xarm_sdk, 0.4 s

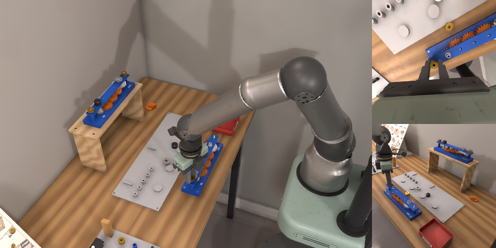R 432 175 69, 0 -1 -100, -38 -93 1, 20. Camera 122 903 1025, 30 -67 -67, -92 -39 -2
arm.set_servo_cartesian([431.7, 175.2, 69.0, 179.3, -0.4, -22.2])
arm.set_gripper_position(151)

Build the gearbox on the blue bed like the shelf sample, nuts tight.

arm.set_servo_cartesian([432.1, 174.3, 66.0, 179.6, -0.1, -22.2])
arm.set_gripper_position(1)
